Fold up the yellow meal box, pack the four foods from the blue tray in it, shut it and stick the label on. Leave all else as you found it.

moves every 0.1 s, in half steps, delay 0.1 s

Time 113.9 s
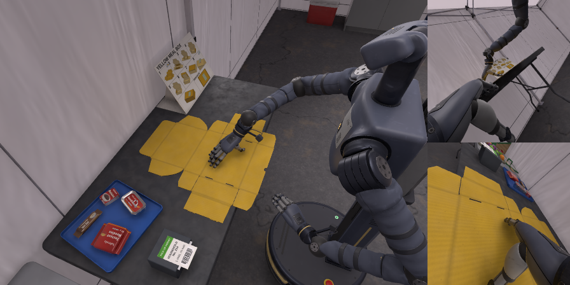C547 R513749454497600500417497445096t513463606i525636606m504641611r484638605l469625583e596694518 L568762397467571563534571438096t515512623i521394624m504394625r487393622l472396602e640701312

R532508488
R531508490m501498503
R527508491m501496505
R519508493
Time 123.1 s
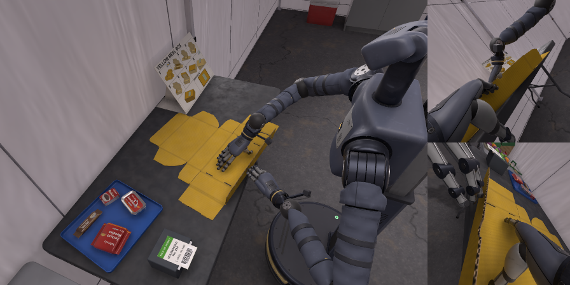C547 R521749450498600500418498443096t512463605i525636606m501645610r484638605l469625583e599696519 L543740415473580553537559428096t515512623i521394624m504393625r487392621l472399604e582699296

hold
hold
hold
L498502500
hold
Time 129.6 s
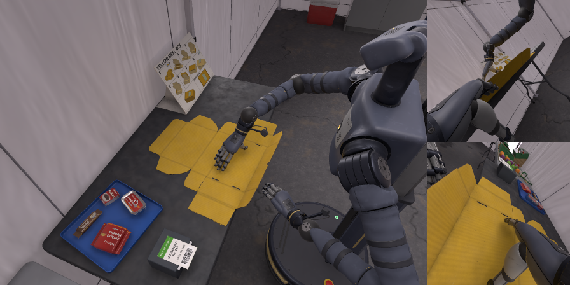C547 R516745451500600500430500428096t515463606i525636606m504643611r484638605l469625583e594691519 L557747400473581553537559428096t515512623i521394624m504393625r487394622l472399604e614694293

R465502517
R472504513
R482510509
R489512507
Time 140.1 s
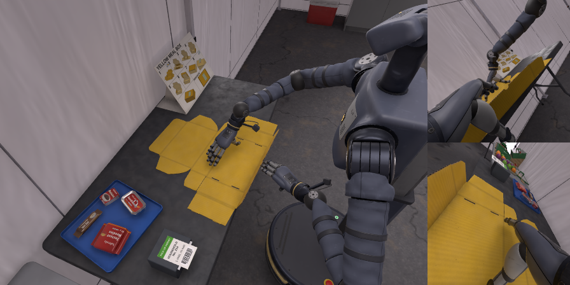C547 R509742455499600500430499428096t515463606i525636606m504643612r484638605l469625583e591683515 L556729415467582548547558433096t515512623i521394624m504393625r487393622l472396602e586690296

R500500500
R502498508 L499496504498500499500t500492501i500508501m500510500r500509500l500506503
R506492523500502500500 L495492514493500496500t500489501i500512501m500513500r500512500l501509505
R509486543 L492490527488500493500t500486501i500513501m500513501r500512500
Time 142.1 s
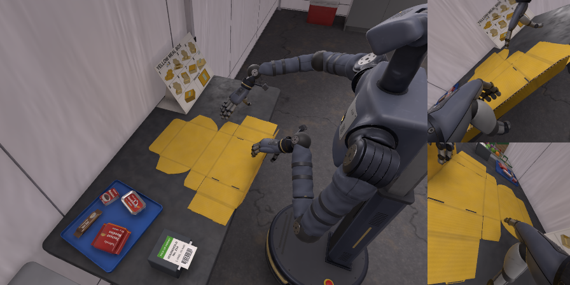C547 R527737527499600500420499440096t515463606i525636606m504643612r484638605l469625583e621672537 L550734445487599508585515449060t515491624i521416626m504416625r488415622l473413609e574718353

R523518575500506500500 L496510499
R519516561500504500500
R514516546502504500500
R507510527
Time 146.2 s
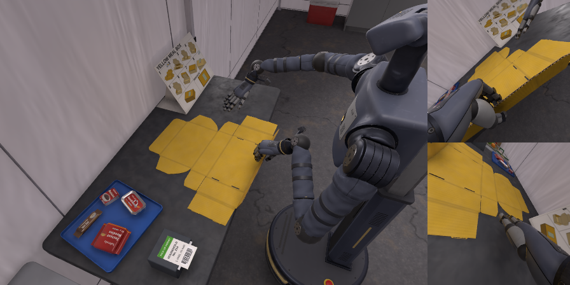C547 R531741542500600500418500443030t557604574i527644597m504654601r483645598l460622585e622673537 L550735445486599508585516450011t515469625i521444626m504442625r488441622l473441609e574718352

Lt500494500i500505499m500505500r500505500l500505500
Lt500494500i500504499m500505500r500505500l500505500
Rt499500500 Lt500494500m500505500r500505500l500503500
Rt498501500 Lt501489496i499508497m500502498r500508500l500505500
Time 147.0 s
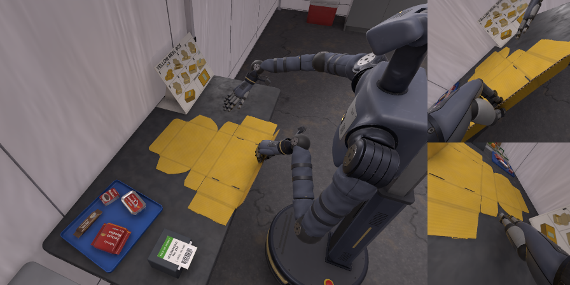C547 R531741542500600500418500443030t556604574i527644597m504654601r483645598l460622585e622673537 L550735445486599508585516450000t516462624i522449626m504449623r487451622l473451609e574718352

hold
Lm501505498r501505497
R498502500498500500500 L500498498501498498500
R494504501 L500496498
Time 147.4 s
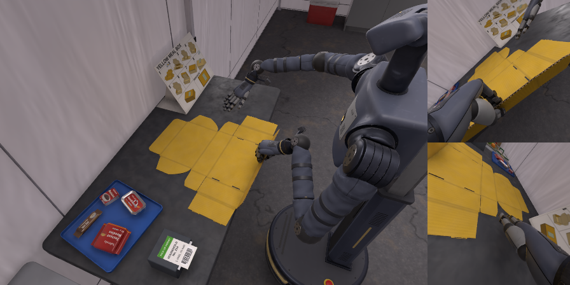C547 R531741542499600500418499443030t555604574i527644597m504654601r483645598l460622585e622673537 L550735445486599508585516450000t515462624i521449626m505450624r487451622l473451609e575718352

R490510502499500502500 L499494496503500497500
R489512505497500505500e488504495 L499490496505500497500
R485516506495502505500 L499486494507500496500
R481518505496502507500 L499486494507500496500
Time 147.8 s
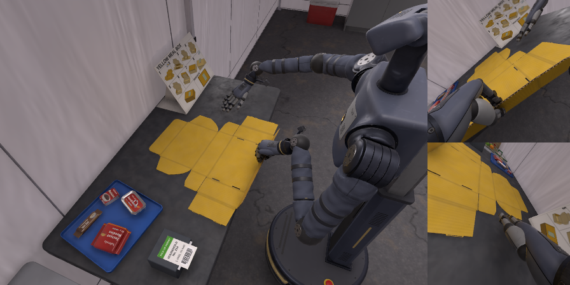C547 R529744543497600498418496443030t555604574i527644597m504654601r482645598l460622585e620674536 L549733445488599511585516450000t515462624i521450626m505450624r487451622l473451609e574718351

R481520505496500507500 L497486495509500496500
R483518506498500507500 L497486495509498496500
R481518505498500507500 L497486495509498496500
R483520504495500505500 L499486494509500496500m500504498
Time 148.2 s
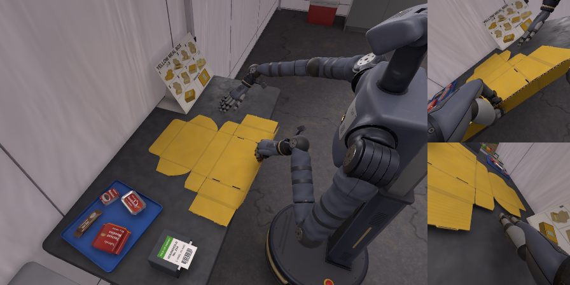C547 R525748544492600495418490444030t555604574i527644597m504654601r482645598l460622585e615677533 L549730444491598517586516452000t515462624i521450625m505450624r487451621l473451609e574717348

R483520504495500505500 L498486492509500496500
R481520507498502507500 L496486493509498496500
R481518507498502507500 L496486493509498496500
R483516506497500505500 L499488494507500496500
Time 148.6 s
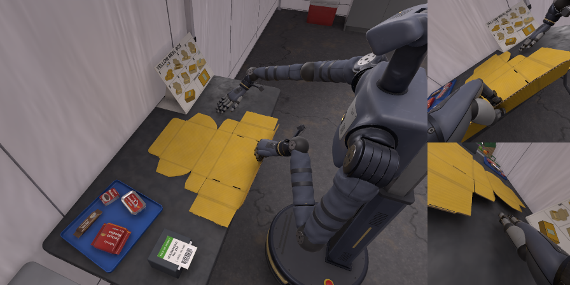C547 R521752545487599491418485445030t555604574i527644597m504654601r482645598l460622585e608680528 L548727443494597523587517453000t515462624i521450625m505450624r487452621l473451609e574717345

R487514505497500505500 L499490494507500496500
R490510502 L497492495
R494508501499500502500 L497494497503500497500t503469485m500503499r501504498
hold
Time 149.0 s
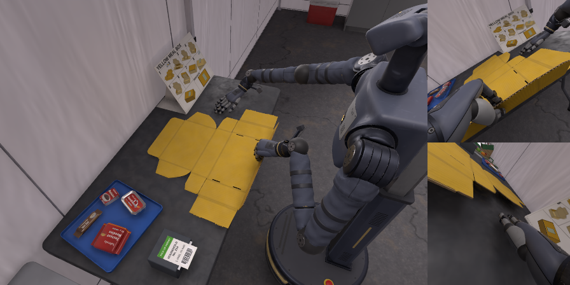C547 R518755546484598489419480445030t555604574i527644597m504654601r482645598l460622585e598680523 L548725442496596527587516453000t515462624i521450626m505450624r487452621l473451609e574716343

hold
L502500500502498500500
hold
L502500500502500500500
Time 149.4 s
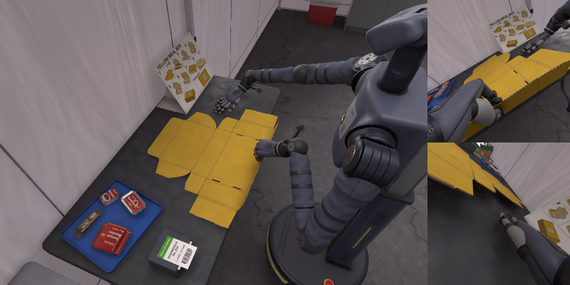C547 R518755546484598489419480445030t555604574i527644597m504654601r482645598l460622585e597680522 L548725442496596528587517454000t515462624i521450626m505450624r487451621l473451609e574716343

L500500500
hold
L500498500
L500496498504500499500
L499492496505500497500
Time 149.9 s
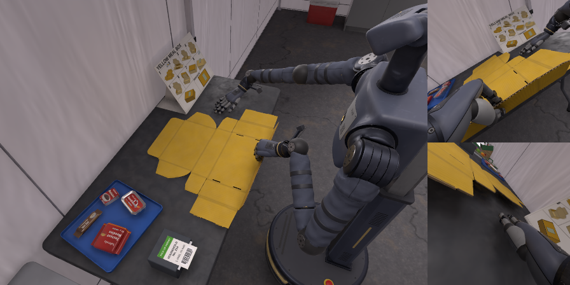C547 R518755546484598489419480445030t555604574i527644597m504654601r482645598l460622585e597680522 L548725442496596528587517453000t515462624i521449626m505450624r487452621l473451609e574716342

L498490492507500496500i498521490r501503499e493496487
L496488493507500496500e492494485
L496490493509500496500e496494484
R499500496 L496488493509498496500e500496484
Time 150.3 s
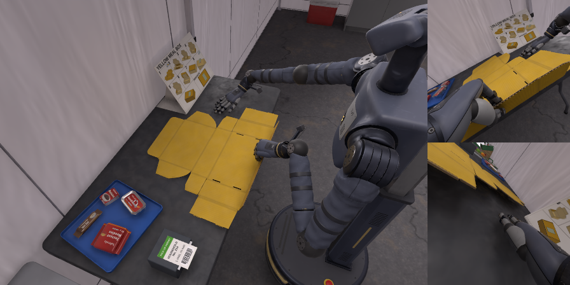C547 R518755546484598489419480445030t555604574i527644597m504654601r482645598l460622585e598680522 L548723441499595531587517454000t515462624i521449626m505450624r488451621l473451609e573716340

R497500488 L496490491509498496500e500496485
R491500480 L496490493507500496500m500502500e500494485
R487500472 L497494495505500497500
R483500463 L499496496
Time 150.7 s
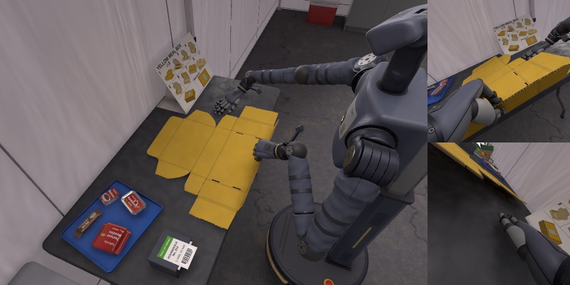C547 R517755544484598489419480445030t555604574i527644597m504654601r482645598l460622585e600681523 L547721439501593537588517455000t515462624i521450626m505449624r488451621l473451609e573715337

R484500461
R484498459 L500500498502500500500
R484498459 L500500500
R483500457
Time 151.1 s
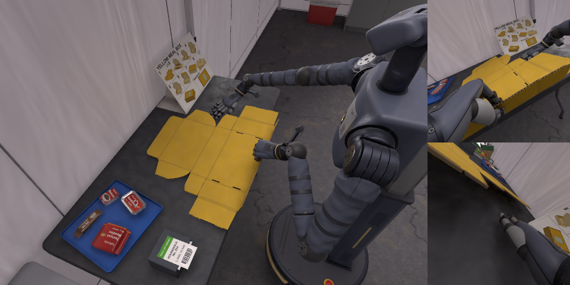C547 R513755536484598489419481445030t555604574i527644597m504654601r482645598l460622585e603683523 L547720439501593538588517455000t515462624i521450626m504449625r488451621l473451609e573714336

R482500459e500500500
R484500461
R484498461
R484500459
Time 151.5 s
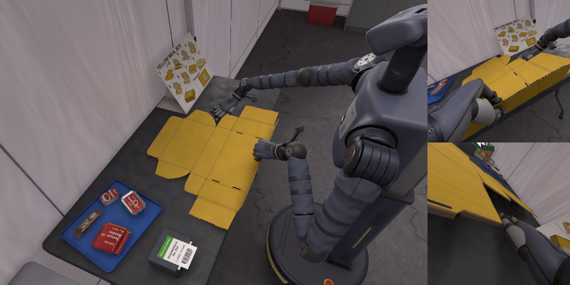C547 R509755527484598489419481445030t555604574i527644597m504654601r482645598l460622585e603684523 L547720439501593538588517455000t515462624i521450626m504449625r488451621l473451609e573714336

R484500459
R482500459
R482500459
R484500461
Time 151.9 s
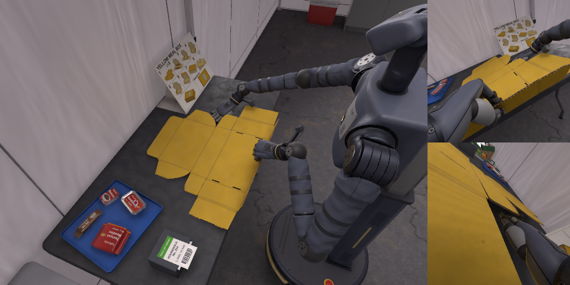C547 R505755518484598489419481445030t555604574i527644597m504654601r482645598l460622585e602685521 L547720439501593538588517455000t515462624i521450626m504449625r488451621l473451609e573714336

R486500462
R488500468
R490498476
R494498485
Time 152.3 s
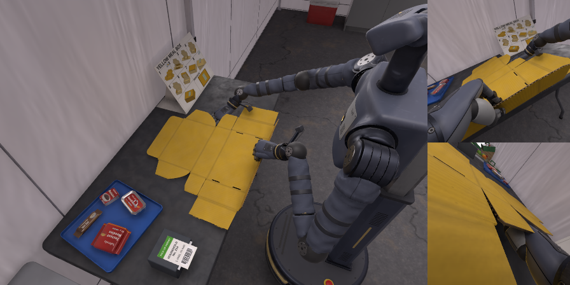C547 R502756510484598489419480445030t555604574i527644597m504654601r482645598l460622585e600686519 L547720439501593538588517455000t515462624i521450626m504449625r488451621l473451609e573714336

hold
R500500498
hold
hold
L502502501500500500500
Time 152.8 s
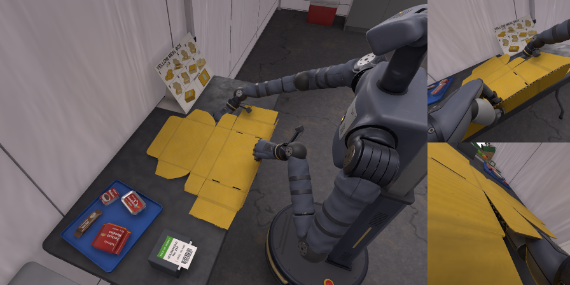C547 R501755508484598489419480445030t555604574i527644597m504654601r482645598l460622585e600687519 L547720439501593538588517455000t515462624i521449626m504449625r488451621l473451609e573714336

L503506503496500501500
L504508507494500501500
L504510509493500504500
L507514511491500504500
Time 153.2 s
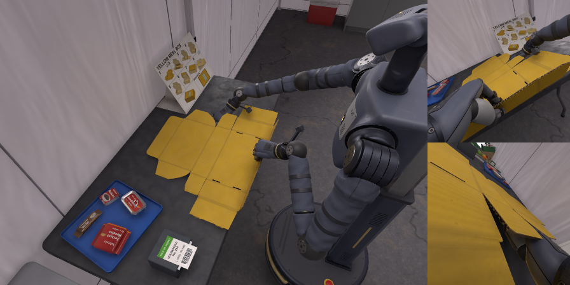C547 R501755508484598489419480445030t555604574i527644597m504654601r482645598l460622585e600687519 L547722440500594535588517455000t515462624i521449626m504449625r488451621l473451609e573715338

R500498500 L504516509491500504500
L504516509491500504500
L504516509489500505500
L504516509489502505500
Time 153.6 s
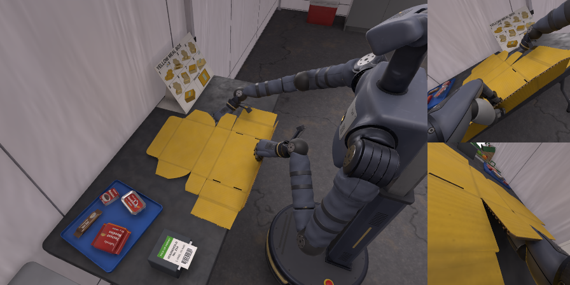C547 R501755508484598489419480445030t555604574i527644597m504654601r482645598l460622585e600686519 L548725442496596527587517454000t515462624i521449626m504449625r488451621l473451609e574716342

L504518509489502505500
Rm500499501 L504518509489500505500
L505518511489500505500t502470485i497523489m500503498
L504518509487500505500
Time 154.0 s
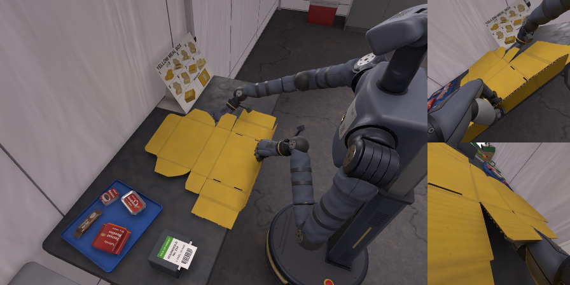C547 R501755508484598489419480445030t555604574i527644597m504653602r482645598l460622585e600686519 L549729444492598519586516452000t515462624i521449626m504449625r488451621l473451609e574717346

L504518507489500507500
L502516508491500506500
L502516508491502504500
L501512506490502502500
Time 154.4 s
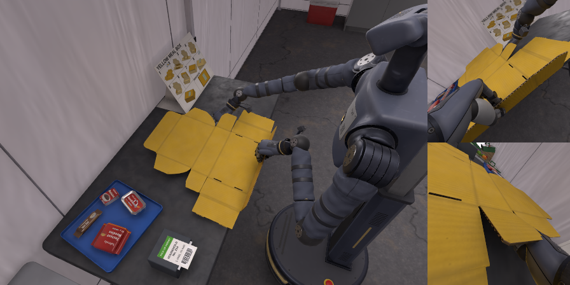C547 R501755508484598489419480445029t555604574i527644597m504653602r482645598l460622585e600687519 L549733445487599511585517451000t515462624i522449626m504450624r488452621l473451609e575718351

Rm500501499 L501510504492500502500m500502499r500501500
hold
hold
hold
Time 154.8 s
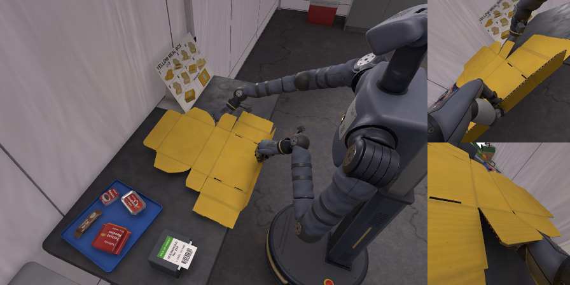C547 R501755508484598489419480445030t555604574i527644597m504654601r482645598l460622585e600687519 L549735446486599508585516450000t516462624i522449626m504450624r488452621l473451609e575718353

Lt500484494i498512496m500501500
Lt500501500i500499500m501500500r500500499
Rm500499501 Lt500501500i500499500m500498500r500498500l500498500
Lt500502500i501498501m500497500r500497500l500497500
Lt500502499i500496500m499495500r500495501l500495500
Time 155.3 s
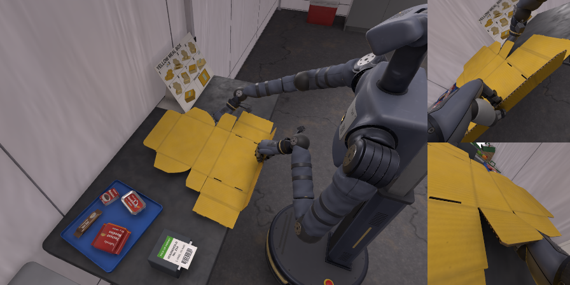C547 R501755508484598489419480445030t555604574i527644597m504653602r482645598l460622585e600686519 L549735446486599508585516450002t516465625i522448626m505449625r488451621l473450609e575718353

Lt500507499i500486501m500491500r500487501l499489500
Lt500516500i499484500m500489500r500484500l499483500
Lt500522500i500478499m500479500r500476500l500480501
Rm500501499 Lt500525501i500478499m500478501r500475500l499476501
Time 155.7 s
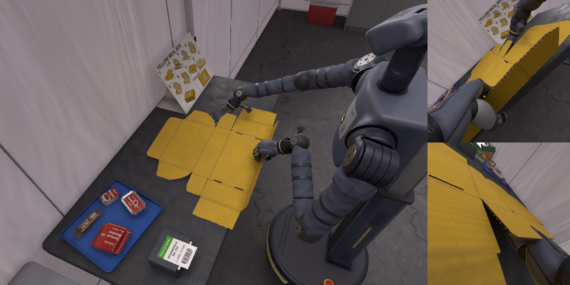C547 R501755508484598489419480445029t555604574i527644597m504653602r482645598l460622585e600686519 L549735446486599508585516450031t516479624i521431626m504435625r488433621l472432610e575718353

Lt500523500i500475499m500476501r500473500l500475498
Lt500514500m500482501
Lm500487500r500489500l501491498
hold
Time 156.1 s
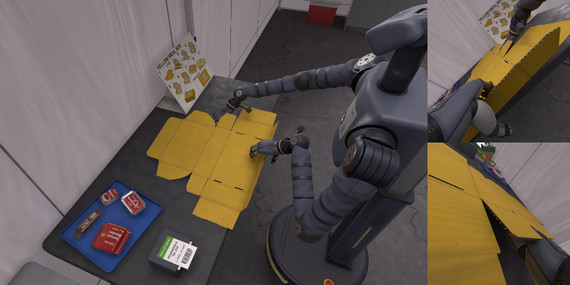C547 R501755508484598489419480445030t555604574i527644597m504654601r482645598l460622585e600686519 L549735446486599508585516450076t515500624i521407626m504410626r488408622l472409608e575718353

Ll501498500
Ll500498499
hold
Rm501499501 L500496500l499497499
L500490502
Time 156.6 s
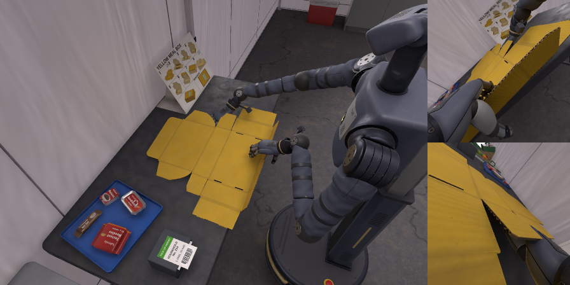C547 R501755508484598489419480445030t555604574i527644597m504654601r482645598l460622585e600686519 L549735446486599508585516450080t515501624i521406625m504406625r488405622l473407608e575718353

L500482502
L500474500e488498509
L500470500
Rm499500500 L500466500
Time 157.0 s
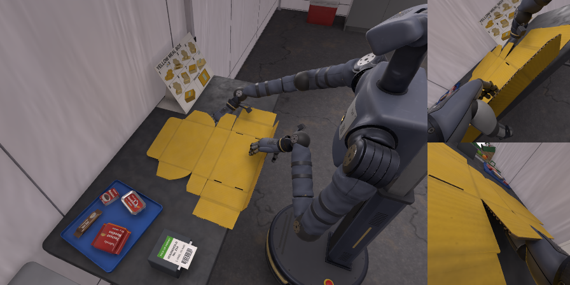C547 R501755508484598489419480445029t555604574i527644597m505653602r482645598l460622585e600686519 L549730446486599508585516450080t515501624i521406625m504406625r488405622l472404607e573718355

L502466501
L502468501
Rm500501499 L500472502
L500478500
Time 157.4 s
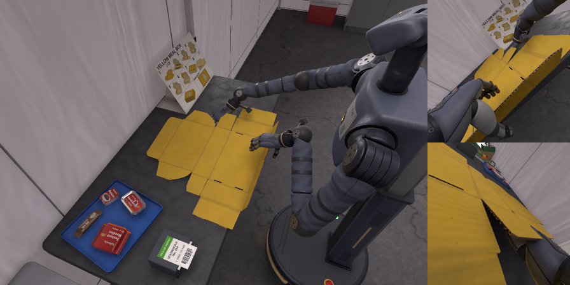C547 R501755508484598489419480445029t555604574i527644597m504653602r482645598l460622585e600686519 L549724446487599508585516450080t515501624i521406625m504406625r488405622l472404607e572718358

L500486500
hold
hold
hold
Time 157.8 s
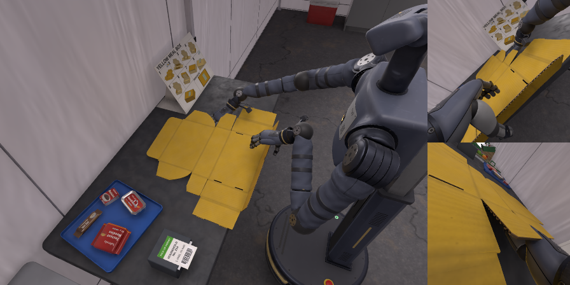C547 R501755508484598489419480445030t555604574i527644597m504654601r482645598l460622585e600686519 L549721446486599508585516450080t515501624i521406625m504406625r488405622l472404607e572717360

L500484498500502498500t500508500i500492500m500491500r500492500l500494497
Rm500500501 L500466498499504496500t500512499i500488499m500488500r500491500l500492496
L499452496497506495500r500492500l500492496
L496450493495508495500r500494499
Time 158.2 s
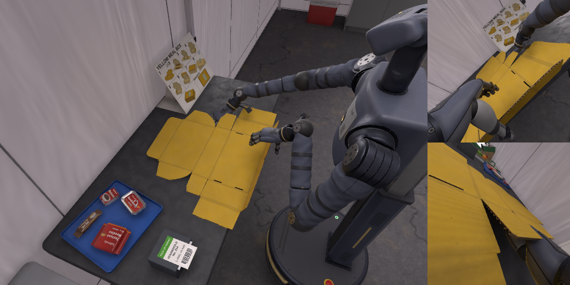C547 R501755508484598489419480445030t555604574i527644597m504654601r482645598l460622585e600686519 L549716446489599507584514448096t515509624i521396625m504397626r488398622l472398604e571717362

Rm500500499 L489468490497516495500e470488505
Rm500501499 L483490488497526497500m500499500
L475500482497530497500
Rm500499500 L467502475497532497500
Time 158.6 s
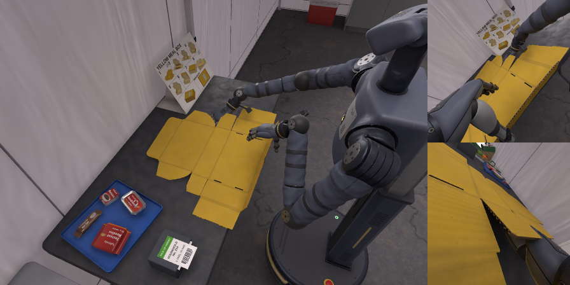C547 R501755508484598489419480445030t555604574i527644597m504655601r482645598l460622585e600686519 L547710444493600506576509436096t516512623i521395625m504394626r487393621l472396602e565715363

L458502471498534499500
Rm500499501 L453500468498534499500
L452498467497532497500
Rm500500501 L454500464497532497500
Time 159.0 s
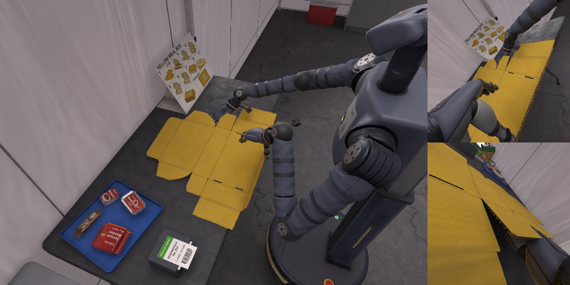C547 R501755508484598489419480445030t555604574i527644597m504653602r482645598l460622585e600686519 L536711436496600504555506417096t516512623i521395625m504394626r487393621l472396602e556710349

Rm500499500 L460500465498532499500
Rm500500499 L467500465498532499500
Rm500501499 L473502466499532502500
Rm500501500 L477504467500532506500
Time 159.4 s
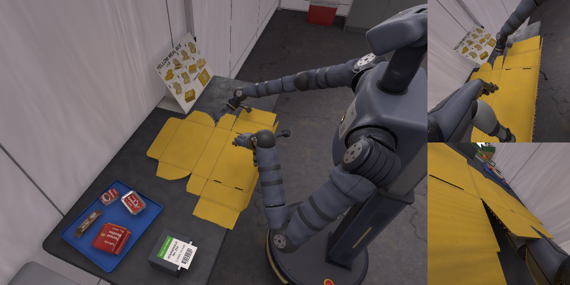C547 R501755508484598489419480445029t555604574i527644597m504653602r482645598l460622585e600686519 L529711430498600503536504407096t516512623i521395625m504394626r487393621l472396602e551705340

L482510467498532509500
Rm500499500 L482514469498532509500
L480520470500532508500
Rm500501499 L480524468500532508500
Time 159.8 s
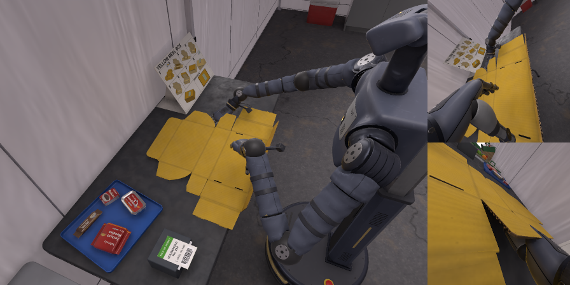C547 R501755508484598489419480445029t555604574i527644597m504653603r482645598l460622585e600686519 L524713423492600504511504401096t516512623i521395625m504394626r487393621l472396602e549700330

Rm500501499 L480528468498530509500
L480530470498530509500
L482534469498532509500
L484536469498532509500
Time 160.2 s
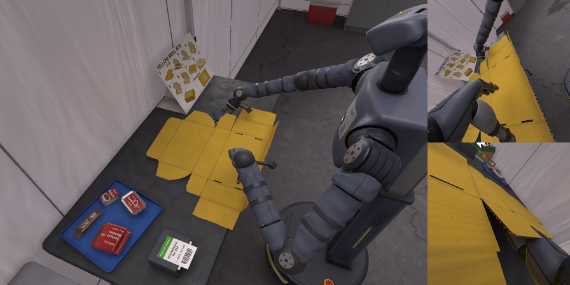C547 R501755508484598489419480445030t555604574i527644597m504653602r482645598l460622585e600686519 L519719416486599505487503401096t516512623i521395625m504394626r487393621l472396602e550695322

L484536471498530509500
L485534475498528509500
L487528481500522506500
L492520484499516504500
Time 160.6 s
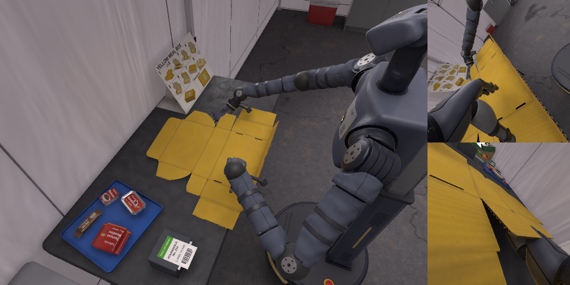C547 R501755508484598489419480445030t555604574i527644597m504653602r482645598l460622585e600686519 L516727410481598508466501406096t516512623i521395625m504394626r487393621l472396602e550693317

L496512491
L500504498500502500500
hold
hold
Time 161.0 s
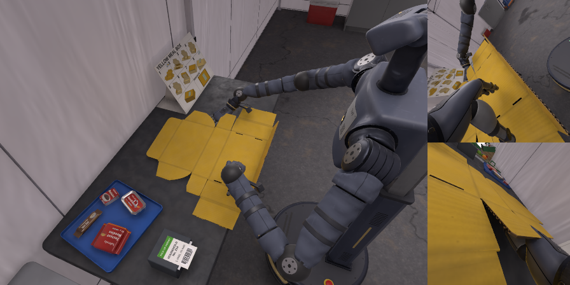C547 R501755508484598489419480445030t555604574i527644597m504653602r482645598l460622585e600686519 L515729409481598509461500408096t516512623i521395625m504394626r487393621l472396602e550692316

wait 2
Rm500500501 Li500493497m500493499r499494499l499497498
Lt500510496i501494498m500486496r498487495l497496498
Lt501517492i502494498m500486496r497487495l496496498
Rm500499500 Lt502517492i502494498m500486495r498487494l497496498
Li502495497m500487494r498488493l498496497
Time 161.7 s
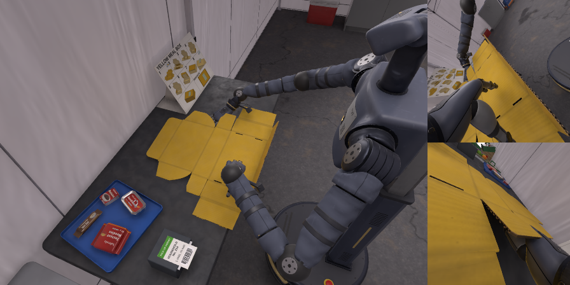C547 R501755508484598489419480445030t555604574i527644597m504654602r482645598l460622585e600686519 L515729409481598509461500408096t516524618i523389622m504380622r485380617l469393600e550692317

Rm500497503 Li501495497m500487493r499488492
Rm500501498 Li501493496m500487492r499488491l498495496
Rm500503496 Li501490494m500491494r499489491l498494495
Rm500504494 Li501490494m501493496r499491492l498494495
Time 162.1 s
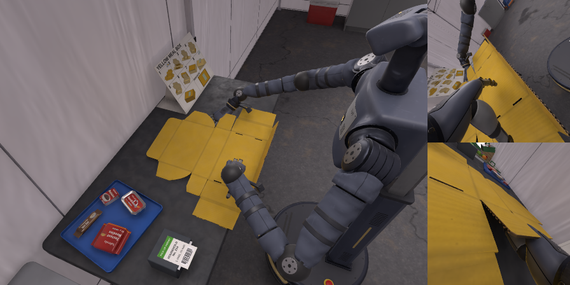C547 R501755508483598489419480445028t555604574i527644597m504650606r482645598l460622585e600686519 L515729409481598509461500408096t518529616i524382618m504364614r484365607l467388597e550692317

Rm500504494 Li501490493r499494494l498495496
Rm500504494 Li501491493m500497499
Rm500503494 Li501491493m500497498
Rm500503494 Li501491492m500496498l499498498
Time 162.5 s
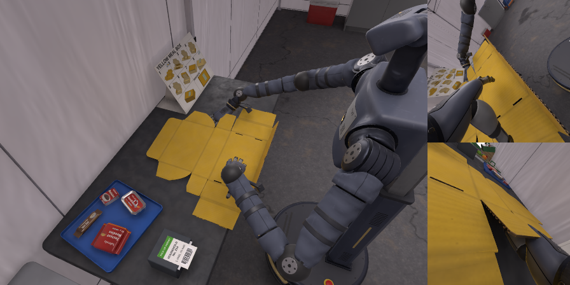C547 R501755508484598489419480445029t555604574i527644597m504652604r482645598l460622585e600687519 L515729409481598509461500408096t518529615i525370610m504358611r483357600l465383592e550692317

Rm500502495 L500504498i501491492
Rm500500497 L498510499498500500500i501493493m500497498
Rm500500498 L496518499m500496498
L496522501498500500500i500498497m500496497l500501500
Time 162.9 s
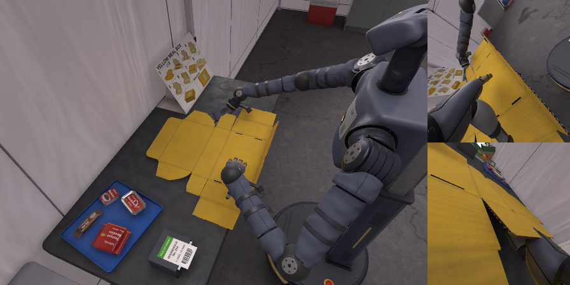C547 R501755508484598489419480445030t555604574i527644597m504654599r482645598l460622585e600686519 L514731409481598508461500408096t518529615i526359600m504354608r483357600l465381590e551692317

Rm500501500 L498526499496500501500i500496495m500497497
L498526499497500503500i500496495l501501501
L498526499m500499499
Rm500500501 L498528499498498500500
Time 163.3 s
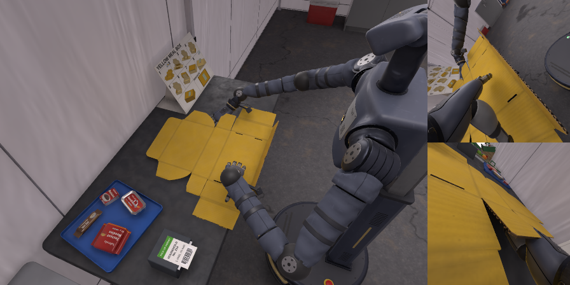C547 R501755508484598489419480445030t555604574i527644597m504654599r482645598l460622585e600686519 L513737409480598506461497408096t518529615i526358599m504350605r483357600l465382591e551694318

Rm500500501 L498528499
Rm500499502 L498526500498500500500
L500524500
Rm500499502 L500524498
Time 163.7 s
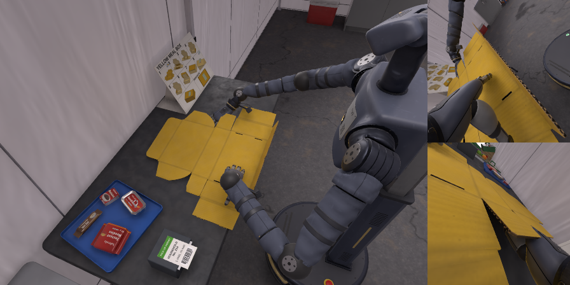C547 R501755508484598489419480445030t555604574i527644597m504654600r482645598l460622585e600686519 L513742408480598504461496408096t518529615i526358599m504349605r483357600l466382592e552695319

Rm500498503 L502520500
L502514500
Rm500500501 L500508500
Rm500500501 Lm501502502
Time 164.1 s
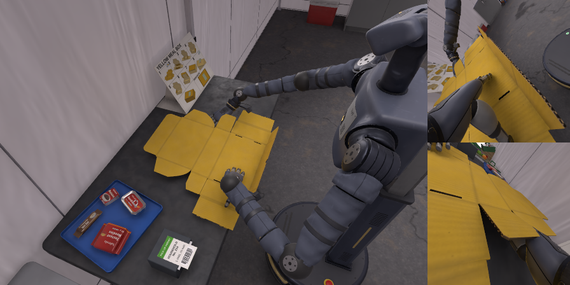C547 R501755508484598489419480445029t555604574i527644597m504652603r482645598l460622585e600686519 L513746408480598505461496408096t518529615i526358599m504349604r483357600l466382592e553696319

Rm500501499
Rm500501499 Lt499503498m501503503
Lm502503503
L500506500
